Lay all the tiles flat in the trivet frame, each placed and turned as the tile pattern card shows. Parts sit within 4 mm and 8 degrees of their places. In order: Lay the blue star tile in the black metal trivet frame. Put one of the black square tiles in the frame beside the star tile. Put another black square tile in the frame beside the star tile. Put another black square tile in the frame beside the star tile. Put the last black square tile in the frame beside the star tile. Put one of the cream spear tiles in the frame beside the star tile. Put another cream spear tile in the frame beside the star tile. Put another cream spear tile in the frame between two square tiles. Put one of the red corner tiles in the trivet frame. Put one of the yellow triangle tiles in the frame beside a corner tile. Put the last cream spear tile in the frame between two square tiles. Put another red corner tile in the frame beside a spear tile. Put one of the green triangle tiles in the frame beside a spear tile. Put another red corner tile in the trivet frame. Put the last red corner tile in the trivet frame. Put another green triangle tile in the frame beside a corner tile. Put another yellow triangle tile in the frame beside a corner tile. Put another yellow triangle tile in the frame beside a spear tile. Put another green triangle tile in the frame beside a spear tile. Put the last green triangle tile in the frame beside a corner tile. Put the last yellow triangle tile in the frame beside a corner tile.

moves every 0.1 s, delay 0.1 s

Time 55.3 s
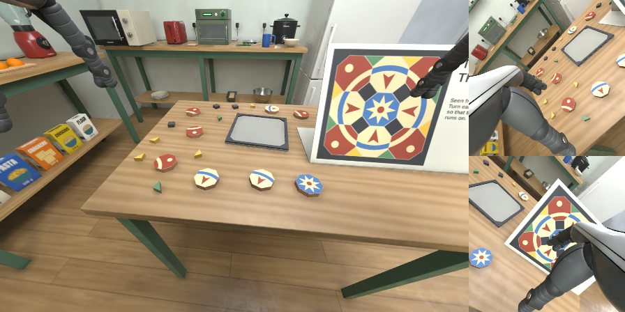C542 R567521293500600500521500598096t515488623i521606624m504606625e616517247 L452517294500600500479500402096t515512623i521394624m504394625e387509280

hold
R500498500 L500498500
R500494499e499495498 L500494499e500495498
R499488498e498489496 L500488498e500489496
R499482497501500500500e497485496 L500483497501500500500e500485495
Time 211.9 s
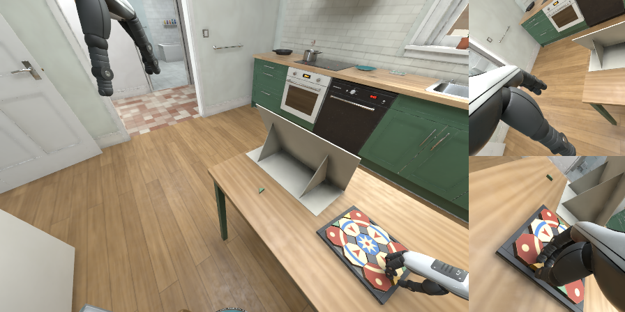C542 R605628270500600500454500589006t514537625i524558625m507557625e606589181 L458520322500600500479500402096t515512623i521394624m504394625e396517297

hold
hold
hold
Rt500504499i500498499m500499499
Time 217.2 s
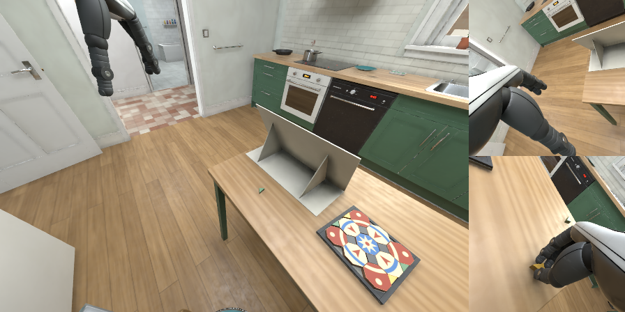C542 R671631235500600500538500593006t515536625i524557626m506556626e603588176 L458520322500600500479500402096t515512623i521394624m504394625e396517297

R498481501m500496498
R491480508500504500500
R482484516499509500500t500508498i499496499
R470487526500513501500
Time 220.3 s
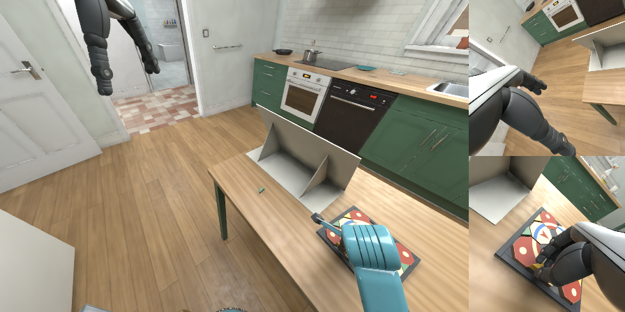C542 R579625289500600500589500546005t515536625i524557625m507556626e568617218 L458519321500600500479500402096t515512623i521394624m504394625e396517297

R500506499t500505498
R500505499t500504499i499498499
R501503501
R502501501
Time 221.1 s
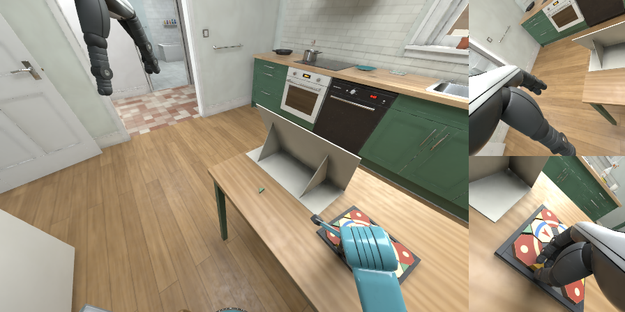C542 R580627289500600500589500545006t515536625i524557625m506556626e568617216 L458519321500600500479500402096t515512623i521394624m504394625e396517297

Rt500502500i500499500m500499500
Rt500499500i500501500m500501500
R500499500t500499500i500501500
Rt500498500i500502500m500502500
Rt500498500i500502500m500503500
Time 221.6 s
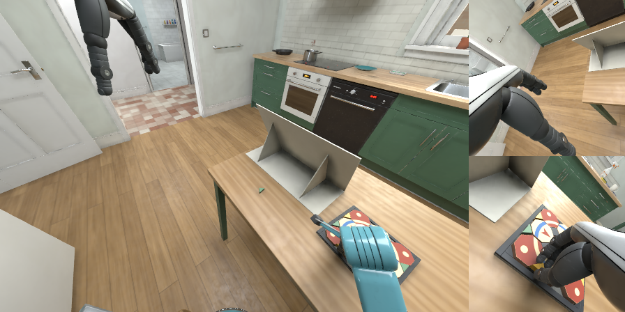C542 R580627289500600500589500545009t515534625i524558625m506557626e568617216 L458519321500600500479500402096t515512623i521394624m504394625e396517297

Rt500496500i500504500m500504500
Rt500493500i500508500m500509500
Rt500494499
Ri500504500
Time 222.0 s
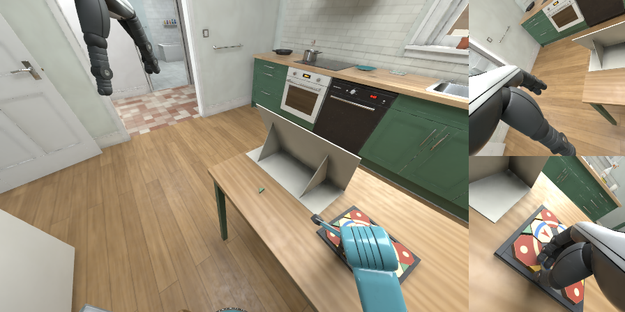C542 R580627289500600500589500545021t515529625i524564625m506564626e568617216 L458519321500600500479500402096t515512623i521394624m504394625e396517297

Rm500501500
hold
hold
R500498500
R500495500
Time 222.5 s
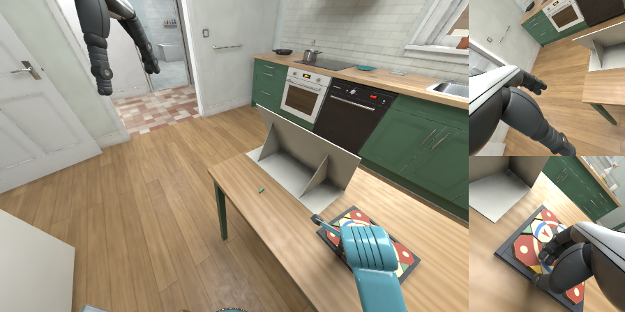C542 R580627289500600500589500545025t515526624i524566625m506567626e568617217 L458519321500600500479500402096t515512623i521394624m504394625e396517297

R500490500
R500486500i500499500m500498499e488501510
R494487506500495500500t500501500e485501512
R486489515499487500500t501504500i500498500m500497499e493500515
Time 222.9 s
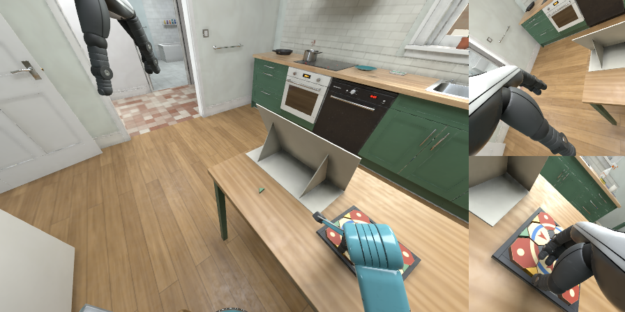C542 R579623289500600500589500546025t515526624i524566625m506566625e565617220 L458519321500600500479500402096t515512623i521394624m504394625e396517297

R477492527500476500500t500502500m500499500
R468495536500467500500t500502500
R462496542500461500500t500499500e514494526
R459497545501458500500t500501500i500499500e532488532
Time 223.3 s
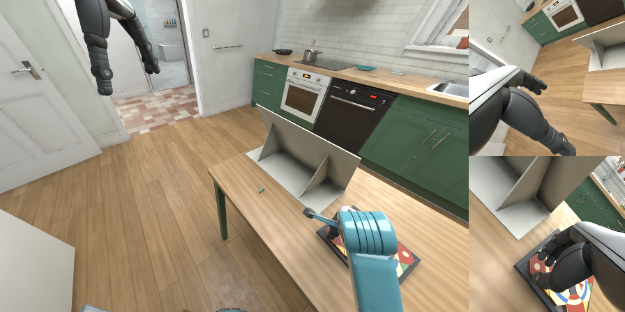C542 R569620302500600500565500576021t515529624i524564625m506564625e568616230 L458519321500600500479500402096t515512623i521394624m504394625e396517297

R459500546501457501500t500504499i500498499m500498499e533484534
R459502545500457501500e519484534
R458503545500457501500t500499500i500501500m500501500
R457505546500457501500t500499501i500501501m500501501
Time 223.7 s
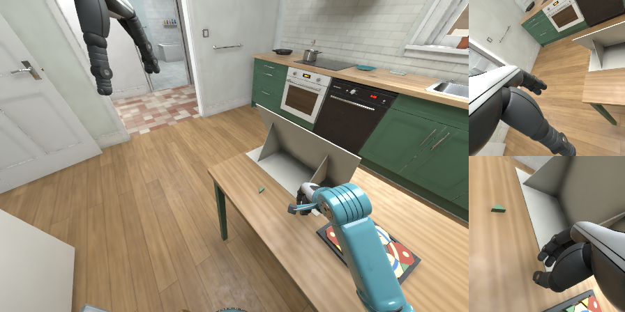C542 R552620321501600499509501600016t515532623i524563624m506563624e577609245 L458519321500600500479500402096t515512623i521394624m504394625e396516297

R459507545501458502500t500501500i500499500m501500500e507475541
R462507543501459502500t500499500i500501500m500500501e508470542
R470508536501466501500t500499500i500501500e505469538
R476507528501475502500e497476529
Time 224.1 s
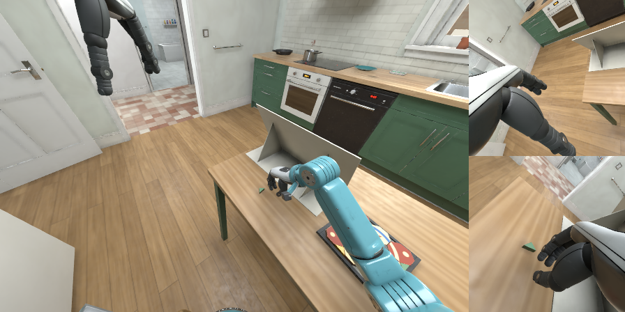C542 R535622340501600499451501587018t515531624i524564625m506564625e579597262 L458519321500600500479500402096t515512623i521394624m504394625e396516296

R484507518500484502500e494486518
R491506510500491501500
R496504504
hold
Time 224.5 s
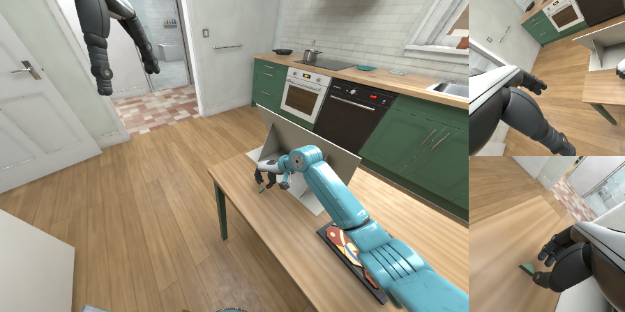C542 R530625347500600500434501575019t515530624i524564625m506564626e576593268 L458519321500600500479500402096t515512623i521394624m504394625e396516296

hold
hold
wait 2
R498509498
R495517496
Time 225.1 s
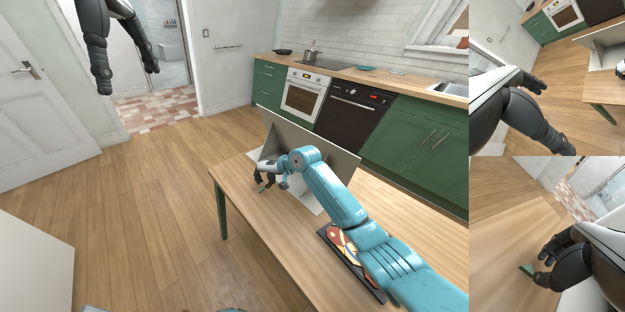C542 R530625347500600500434500575019t515530624i524564625m506564626e576594267 L458519321500600500479500402096t515512623i521394624m504394625e396516296

R496517496
R498510499t500501500i500498500m500496499
R500505500t500504500i500496500m500494499
R500503500i500496500
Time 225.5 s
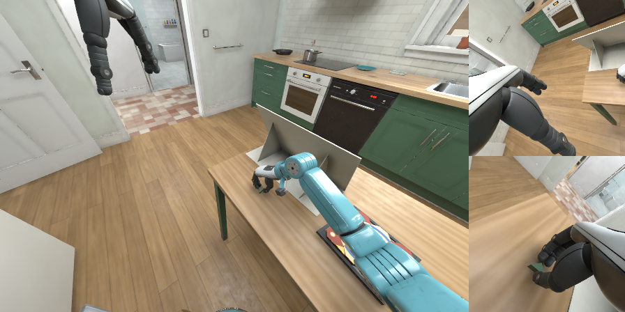C542 R528631346500600500434500575017t515531624i524563625m506562625e575596266 L458519321500600500479500402096t515512623i521394624m504394625e396516297

Ri500496500m500496500
Rt500503500i500496500m500496500
Ri500495500m500496500
R500499501t500503500i500495500m500496500
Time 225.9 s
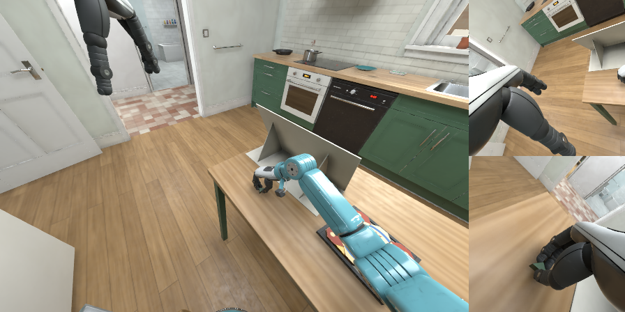C542 R528632346500600500434500575008t515534624i524559625m506556625e575596266 L458519321500600500479500402096t515512623i521394624m504394625e396517296

R500497501t500498500i500501500m500498500
R500493500t501504499i499499499m500500499
R500486500t501509497i499497498m500498498
R501481498t501508498m500499499
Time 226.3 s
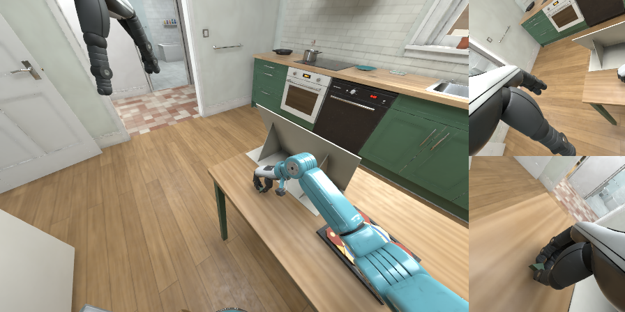C542 R528630346500600500434500575007t515534624i524558625m506555625e576595266 L458519321500600500479500402096t515512623i521394624m504394625e396516296

R506482489500499500500m500498499e514497497
R512485478i499496499e523501489
R520488464500497500500m500497499
R527490454500495500500t500507498i499495499
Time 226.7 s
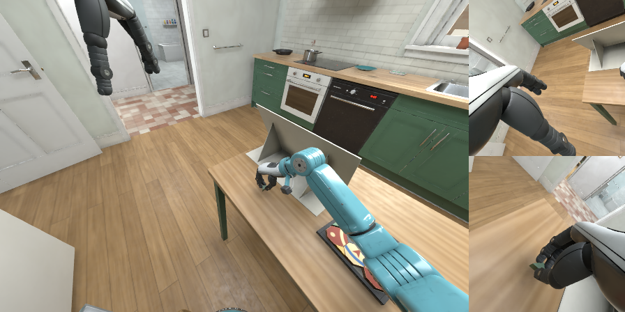C542 R532623339500600500433500574006t515536624i524558625m506555625e584596261 L458519321500600500479500402096t515512623i521394624m504394625e396517296

R534492449499492500500t501508497m500496498
R539494447499489500500t501509497i499495498
R544496450499486500500i499494498
R549497455499483500500
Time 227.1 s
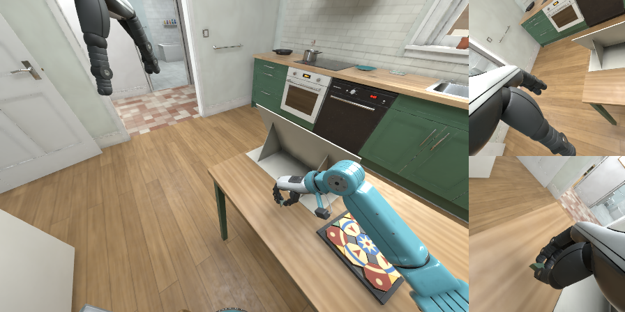C542 R546619318500600501424500565005t515536624i524557625m506555624e602596244 L458519321500600500479500402096t515512623i521394624m504394625e396517296

R555498463499479500500
R560499472499475500500
R564500483499472500500e522478487
R566501494499469500500e515478502
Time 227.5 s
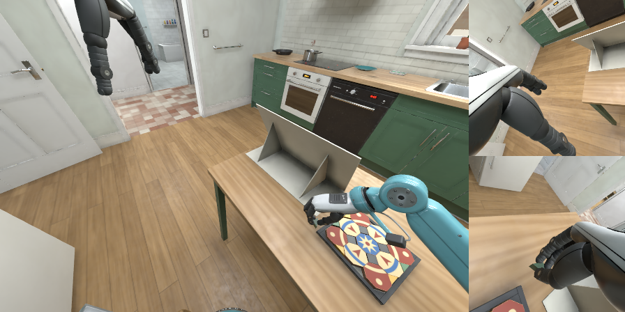C542 R569619303501600501407500538005t515536624i524557625m506555624e616587231 L458519321500600500479500402096t515512623i521394624m504394625e396517297

R566504503499467500500e508479519
R566506510499467500500
R561507514499468500500
R555508515500469500500e494473546
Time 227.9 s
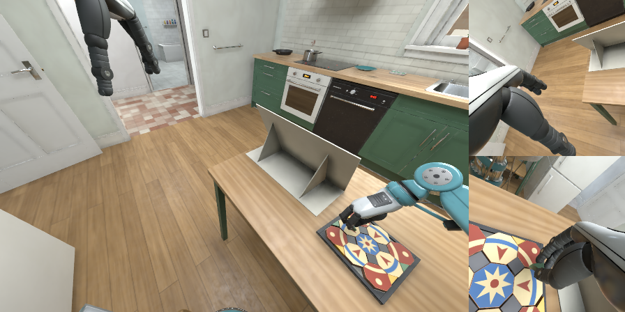C542 R597621304500600500400500492005t515536624i524557625m506555624e617579243 L458519322500600500479500402096t515512623i521394624m504394625e396517297

R545508513500474500500e492471542
R535507511500480499500e488477537
R522507507500487498500
R512506504500493498500
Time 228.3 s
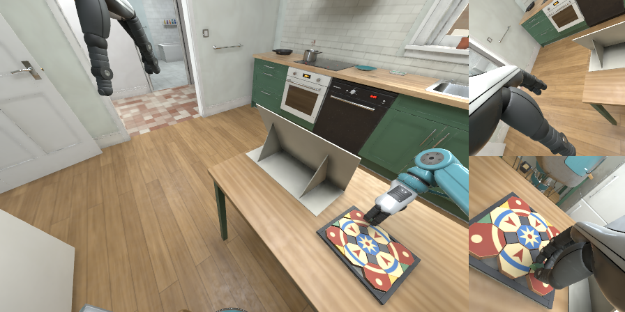C542 R614624308499600500409499459005t515536624i524557625m506555624e613570258 L458519321500600500479500402096t515512623i521394624m504394625e396517297

R506504502500497499500t500507498i499496498m500497499
Rt500506499i499497499
Rm500498499
hold
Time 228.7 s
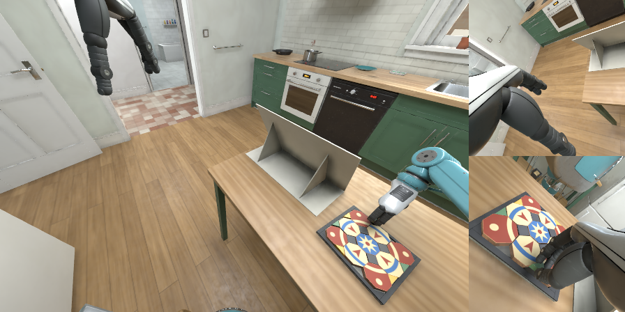C542 R617625309500600500411500455005t515535624i524557625m507555625e612569260 L458519321500600500479500402096t515512623i521394624m504394625e396517297

Rt500505498
R500502500t500504499
R501504499i499497499m500498499
R501506499500499500500t500503499m500498500
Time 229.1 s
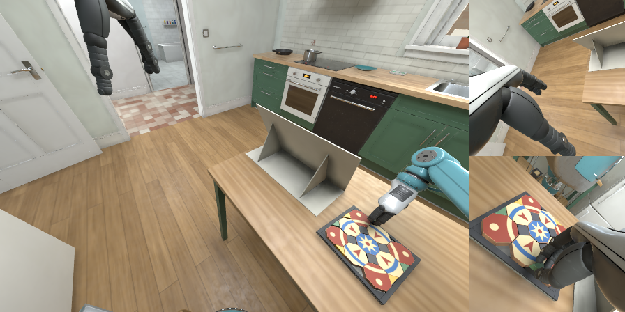C542 R617626309500600500411500455006t515535624i524557625m507555625e612569260 L458519321500600500479500402096t515512623i521394624m504394625e396517297

R501506499i499498499m500499500
R499503499
R498501499
hold
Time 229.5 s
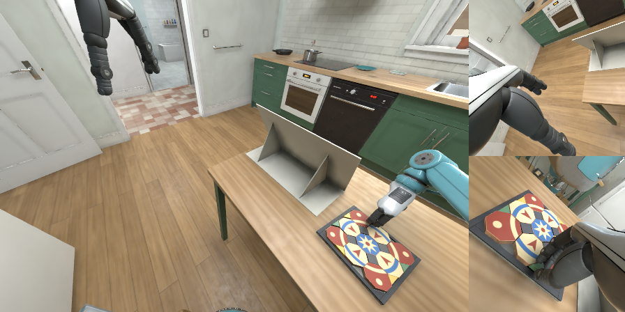C542 R617627308500600500411500454007t515535624i524557625m507555625e612570260 L458519321500600500479500402096t515512623i521394624m504394625e396517296

hold
hold
Rt500502500i500499500
Rt500501500i500499500m500499500
Rt500499500i500501500m500501500
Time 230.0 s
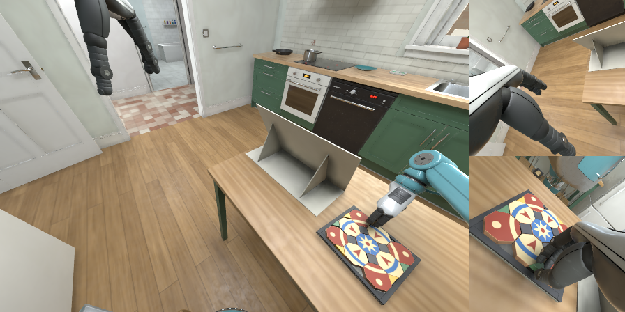C542 R616627308500600500411500454007t515534624i524558625m507555625e612570260 L458519321500600500479500402096t515512623i521394624m504394625e396517297

Rt500498500i500502500m500502500
Rt500498500i500503500m500503500
Rt500497500i500503500m500503500
Rt500493500i500507500m500509500
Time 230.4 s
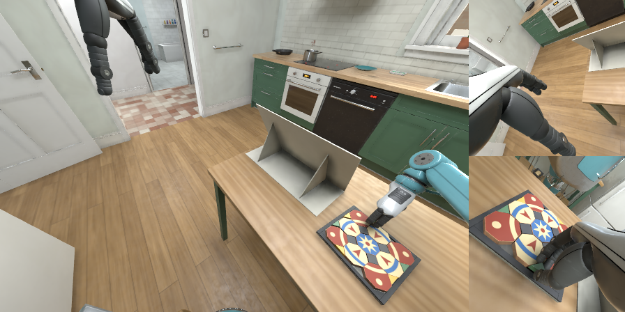C542 R616627308500600500411500454012t515532624i524560625m507558625e612570260 L458519321500600500479500402096t515512623i521394624m504394625e396517297

Rt500495500
Rm500506500
hold
hold
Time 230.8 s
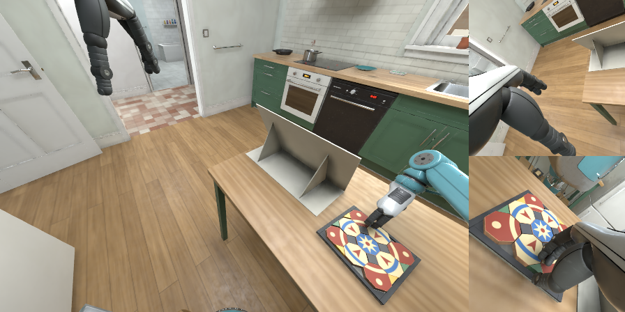C542 R616627308500600500411500454024t515527624i524566625m507566625e612570260 L458519321500600500479500402096t515512623i521394624m504394625e396517297

hold
R500499500
R500496500
R500492500
R500488500
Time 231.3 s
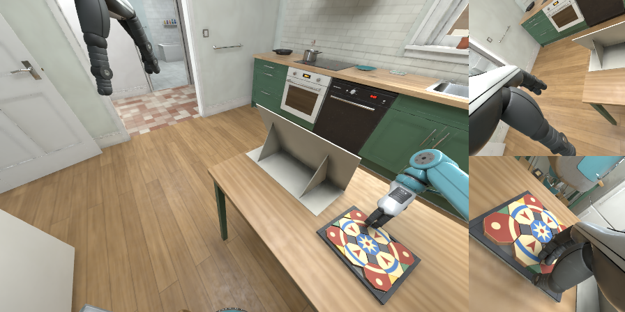C542 R616626308500600500411500454025t515527624i524566625m507566625e612569259 L458519321500600500479500402096t515512623i521394624m504394625e396517296

R500487500500503500500t500502500i500499500m500499500
R500490501500512500500t501506499i499497499m500498499
R500495503500522500500t500501500i500499500m500499500
R502497505500532500500t500504499i500498499m500498499e514502478
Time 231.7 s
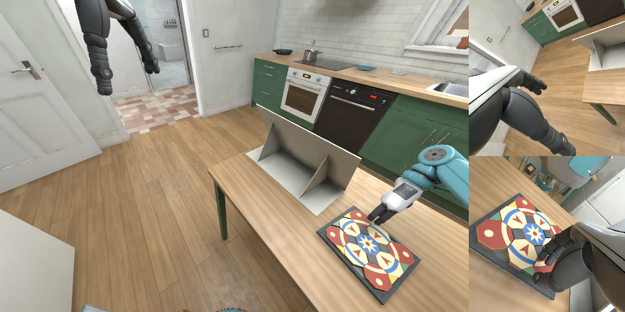C542 R617622309501600500405500470020t515530624i523564625m507565625e615569255 L458519321500600500479500402096t515512623i521394624m504394625e396517297

R504497507501539500500i500499500
R508497508501544501500t500499500i500501500m500501500
R511498509501547501500t500501500i500499500m500499500
R515499510500548500500i500499500
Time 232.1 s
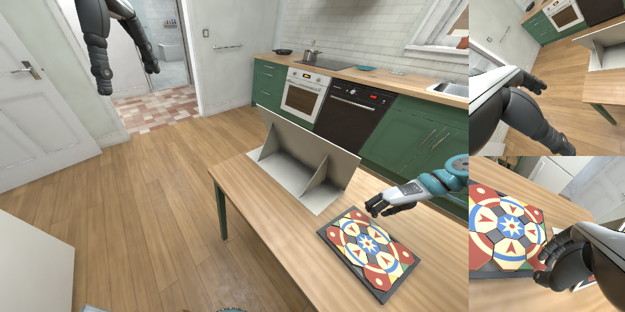C542 R620621312500600500405500531018t515531624i524564625m507565624e622571242 L458519321500600500479500402096t515512623i521394624m504394625e396517297

R518499510500547500500
R522499509501547500500t500497501i500501501m500501501
R525499508501548500500t500497501m500501501e512491469
R528499507501548500500e510488474
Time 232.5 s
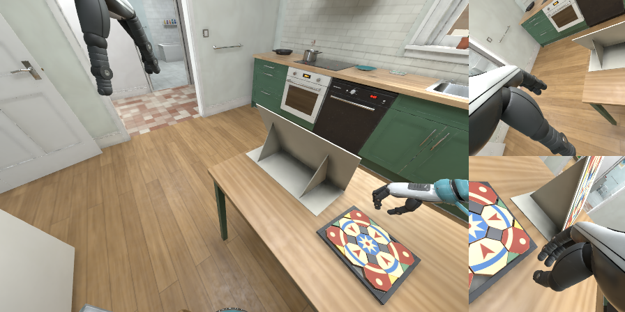C542 R628620316500600499447501585019t515530624i524564626m507564625e626569229 L458519321500600500479500402096t515512623i521394624m504394625e396517297

R530500505501547500500
R531500503501547499500
R532501500501547499500
R533501498501547499500
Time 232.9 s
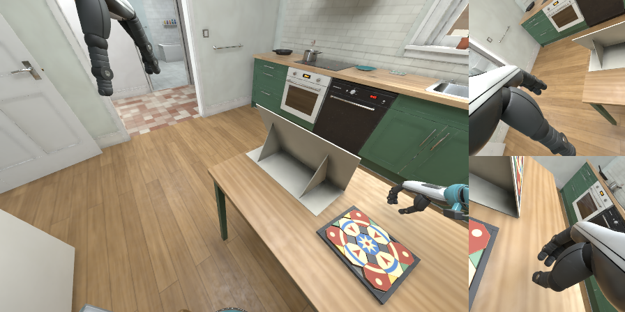C542 R641620317500600499513501599020t515530625i524564626m507564625e628566222 L458519322500600500479500402096t515512623i521394624m504394625e396517297

R533500496501547499500
R532501494500547499500
R530501491500548499500
R529501489500548499500
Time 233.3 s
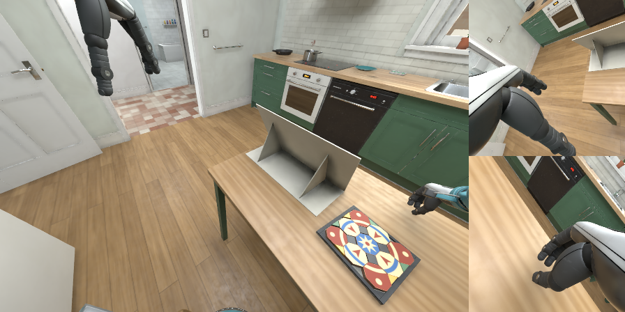C542 R655620314499600500573501568020t515530625i524564626m507564625e627568225 L458519321500600500479500402096t515512623i521394624m504394625e396517297

R526501487500548499500
R524502486499548499500
R520502486499547499500
R515502486499545499500
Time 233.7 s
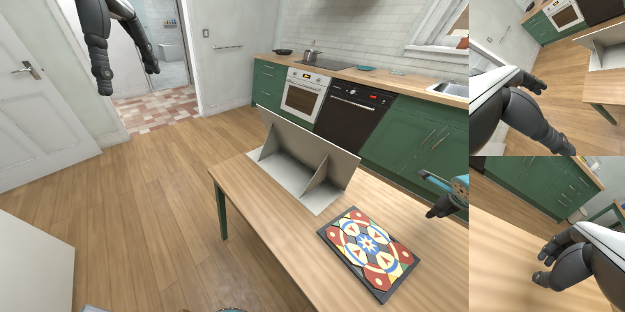C542 R665621308499600501600501505020t515530625i524564626m507564625e623573235 L458519321500600500479500402096t515512623i521394624m504394625e396517297

R511502487499540499500e488502529
R507503489499531499500e491499524
R504503492499522499500
R501503496499513500500
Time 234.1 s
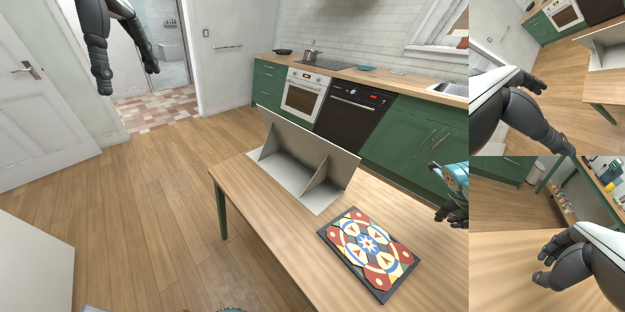C542 R668622304500600501591500459020t515530625i524564626m507564625e619573244 L458519321500600500479500402096t515512623i521394624m504394625e396517296

R500502498499506500500
hold
hold
R500500500500500500500 B500499500
B496494500
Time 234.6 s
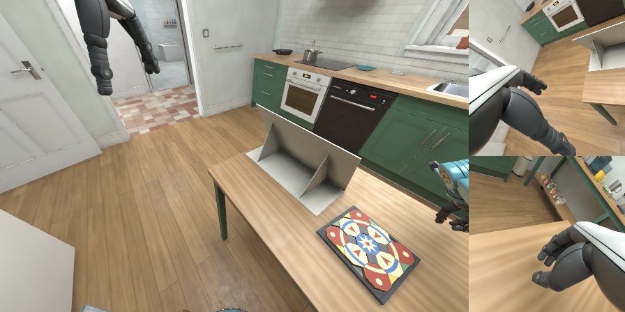C542 R668622303500600500589500454020t515530625i524564626m507564625e619573246 L458519321500600500479500402096t515512623i521394624m504394625e396517296

B489483500
B481470500
B475460500
B472455500
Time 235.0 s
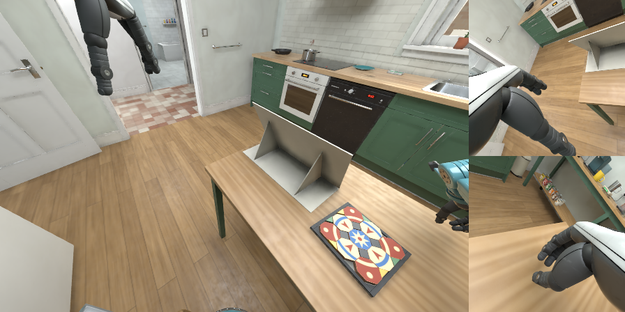C542 R668622303500600500589499454020t515530625i524564626m507564625e621573244 L458519321500600500479500402096t515512623i521394624m504394625e398517294

B472455500
B476461500
B482472500
B491485500
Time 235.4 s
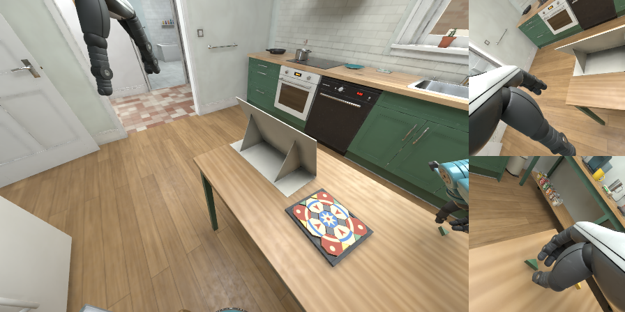C542 R668623303500600500589500454020t515530625i524564626m507564625e619573246 L458519321500600501479501402096t515512623i521394624m504394625e396517296

hold
hold
hold
hold
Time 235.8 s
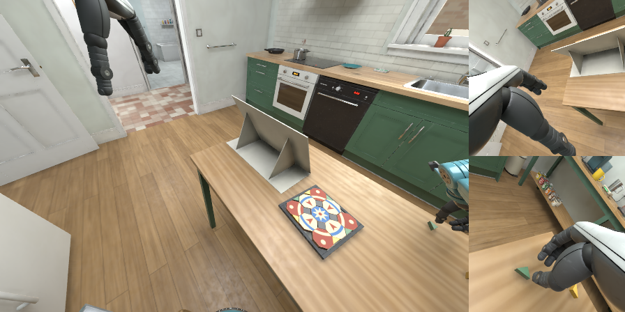C542 R668622303500600500589500454020t515530625i524564626m507564625e619573246 L458519321500600500479500402096t515512623i521394624m504394625e396516296

hold
hold
hold
R502508504
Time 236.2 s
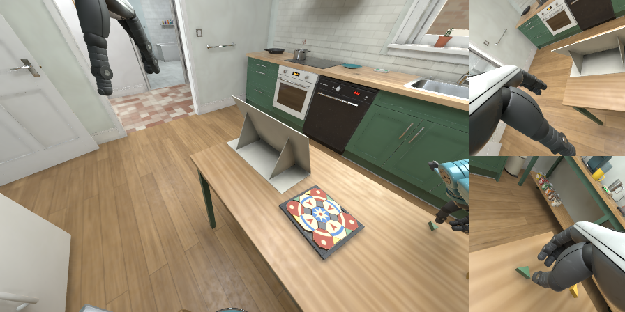C542 R668622303500600500589500454020t515530625i524564626m507564625e619573246 L458519321500600500479500402096t515512623i521394624m504394625e396517296

R503516507
R502519506
R501516502
R501512500
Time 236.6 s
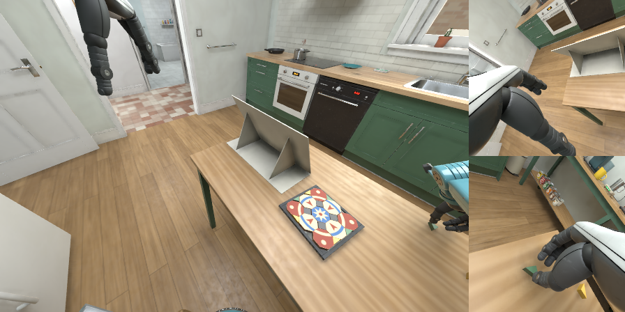C542 R669628305500600500589500454020t515530625i524564626m507564625e616575250 L458519321500600500479500402096t515512623i521394624m504394625e396517296

R500509500t500503500i500496500m500497500
R500505500t500506500i500494500m500495500
Ri500493500m500495500
R500501500t500505500i500494500m500495500
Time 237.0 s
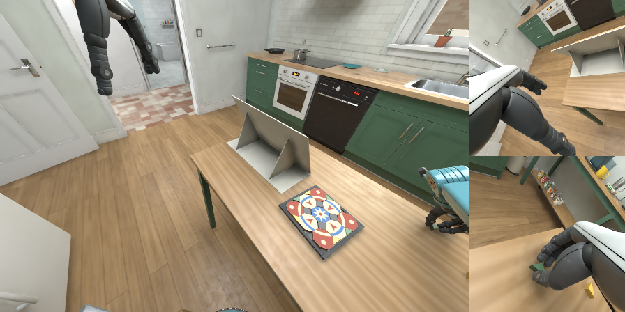C542 R669632305500600500589500454012t515533625i524560626m507561625e615576250 L458519321500600500479500402096t515512623i521394624m504394625e396517296

Rt500505500i500493499m500495500
Rt500500499i500498499m500495500
R500500500t500504499i499496499m500499499
Rt501509497i499496498m499498498
